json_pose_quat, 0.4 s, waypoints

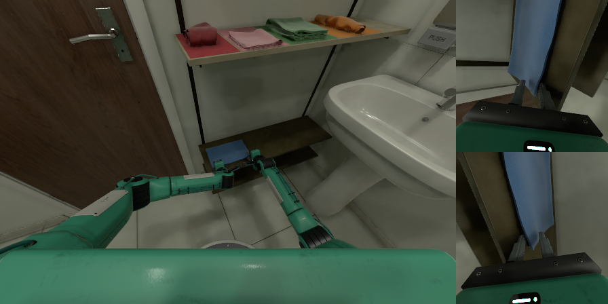R 731 -129 408, 77 30 -56, 52 21 83, 30. L 652 70 407, 78 30 -55, -51 -20 -83, 29. Base. Head 0 50. Camera 131 0 1155, 64 0 -77, 0 -100 0
{"right": {"position": [0.731, -0.129, 0.408], "rotation": [0.265, 0.495, 0.731, 0.388], "gripper": 0.030}, "left": {"position": [0.652, 0.070, 0.407], "rotation": [0.391, -0.727, 0.496, -0.269], "gripper": 0.029}, "base": [0.000, 0.000, 0.000], "head": [0.000, 0.872]}

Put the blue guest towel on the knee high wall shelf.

{"right": {"position": [0.706, -0.139, 0.413], "rotation": [0.262, 0.496, 0.733, 0.385], "gripper": 0.040}, "left": {"position": [0.627, 0.060, 0.407], "rotation": [0.386, -0.729, 0.497, -0.267], "gripper": 0.040}, "head": [0.000, 0.867]}
